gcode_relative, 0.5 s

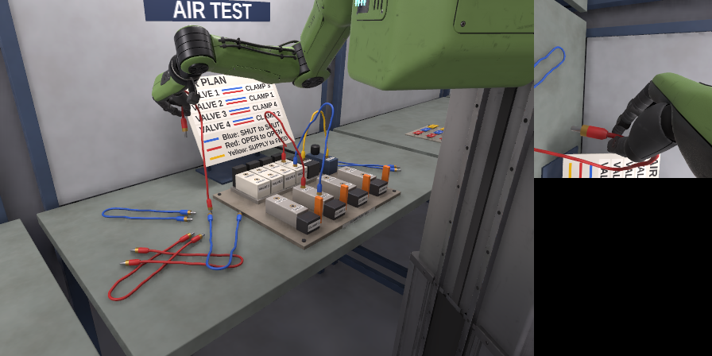R 364 -490 1168, -30 -68 -67, 93 -36 -5, 0, tips 20 38 125, 21 56 126, 6 33 91, -12 45 113. Base. Camera 303 397 1361, -15 -91 -39, -99 16 0

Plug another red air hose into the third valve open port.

G91 G1 X4.5 Y-6.2 Z-1.9
